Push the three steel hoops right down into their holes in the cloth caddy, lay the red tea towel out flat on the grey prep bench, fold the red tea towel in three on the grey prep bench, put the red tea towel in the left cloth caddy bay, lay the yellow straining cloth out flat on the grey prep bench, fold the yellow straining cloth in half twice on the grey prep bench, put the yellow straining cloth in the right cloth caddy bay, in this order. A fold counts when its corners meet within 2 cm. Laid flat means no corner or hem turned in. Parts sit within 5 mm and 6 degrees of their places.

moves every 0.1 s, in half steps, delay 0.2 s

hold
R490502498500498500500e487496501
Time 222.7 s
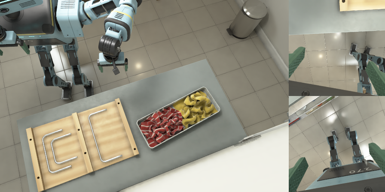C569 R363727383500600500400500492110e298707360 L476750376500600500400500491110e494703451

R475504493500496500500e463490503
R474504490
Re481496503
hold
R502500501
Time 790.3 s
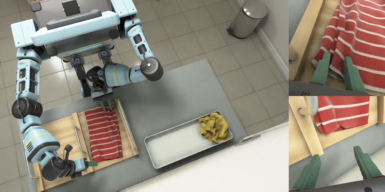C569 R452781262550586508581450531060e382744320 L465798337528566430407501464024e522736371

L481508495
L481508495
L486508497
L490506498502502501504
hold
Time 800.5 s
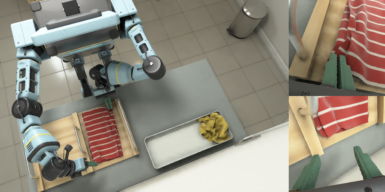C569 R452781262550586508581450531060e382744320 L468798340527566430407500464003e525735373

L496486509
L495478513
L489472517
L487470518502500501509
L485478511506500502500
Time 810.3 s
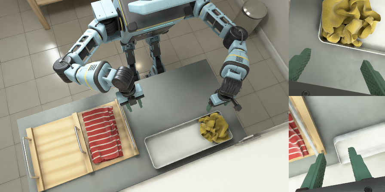C569 R504748326524593473592486536041e425728365 L609771336505599487406500465090e628731416

hold
L501500498
L499498497
hold
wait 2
L498512489497502497494
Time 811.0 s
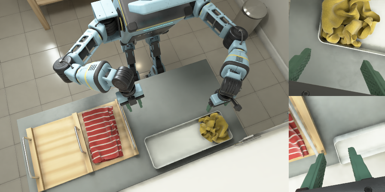C569 R504748326524593473592486536041e425728365 L609770336505599487407500464090e628731416

L496524477494504493500
L494532470491508490500
L494534466488512487494
L494538466488512487500
L493540467488512487494e488512491
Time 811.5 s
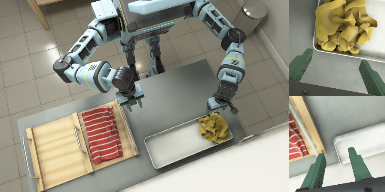C569 R504748326524593473592486536041e425728365 L608776331510598481405504469078e626733414

L493542467488510487500
L494544470491508490494
L499544476493504495500
L503542482496502499494
L502536488500500500500
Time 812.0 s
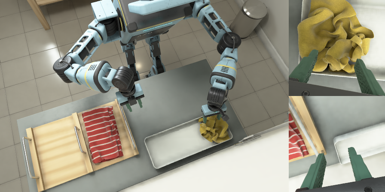C569 R504748326524593473592486536041e425729365 L606787322518594471403511477066e622737411

L501530492500500500494
L501516496
L502506501500500500494
hold
L500500500500500500494
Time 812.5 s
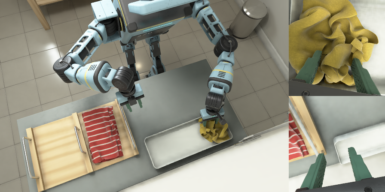C569 R504748326524593473592486536041e425729365 L607795320518594470403511477048e619742410

hold
L500500500500500500494
hold
L500500500500500500494
hold
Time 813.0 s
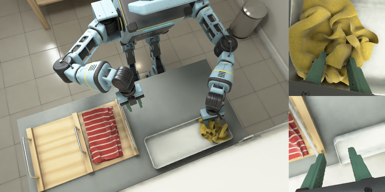C569 R504748326524593473592486536041e425729365 L607795320518594470403511477036e619742410

L500500500500500500494
hold
L500500500500500500494
hold
L500500500500500500494
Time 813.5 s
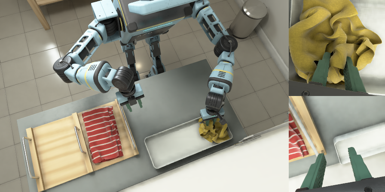C569 R504748326524593473592486536041e425729365 L607795320518594470403511477019e619742410

hold
L500500500500500500495
hold
L500500500500500500496
hold
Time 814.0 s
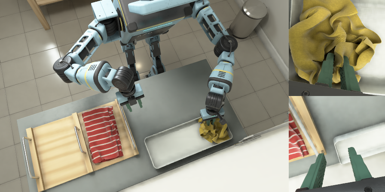C569 R504748326524593473592486536041e425729365 L607795320518594470403511477013e619742410

L500500500500500500496
hold
L500500500500500500504
hold
hold
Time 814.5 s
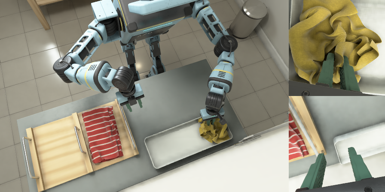C569 R504748326524593473592486536041e425729365 L607795320518594470403511477011e619742410

hold
hold
hold
hold
L499486502498498499500
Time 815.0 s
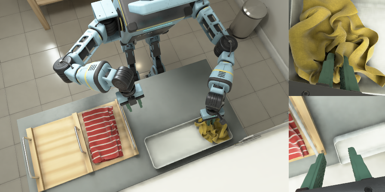C569 R504748326524593473592486536041e425729365 L607795320518594470403511477011e619742410

L500470506
L500454511496496500500
L498442512493494502500e523468513
L494436515490494503500
L493438519490492505500
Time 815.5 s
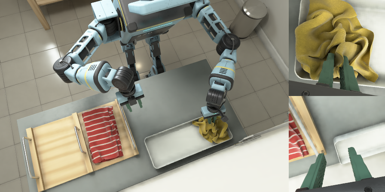C569 R504748326524593473592486536041e425729365 L607787321519593468404511474011e622740411

L494440521490492505500
L495438519492494505500
L493438517492494505500
L492440514490494505500e516470515
L493452512492496503500
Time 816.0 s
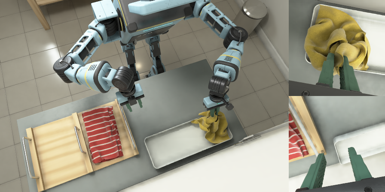C569 R504748326524593473592486536041e425729365 L605772326518590461405505468011e629732416

L496464509495496502500
L499480504
hold
hold
hold
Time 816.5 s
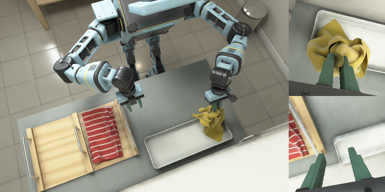C569 R504748326524593473592486536041e425729365 L604760329517588456407500464011e632727419

hold
hold
hold
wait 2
L496478505497500501500
L492454510
